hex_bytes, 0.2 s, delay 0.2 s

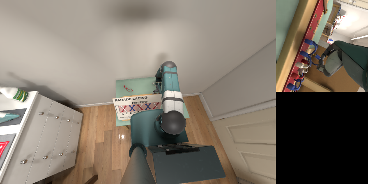R 168 885 380, -66 43 -62, 69 0 -73, 0, tips 18 36 106, 20 49 107, 7 45 63. Base. Head -6 63. Camera 965, 0 89 45, 100 0 0

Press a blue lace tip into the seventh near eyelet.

882800848800800800FF2800800800800800800800800800800800800800800
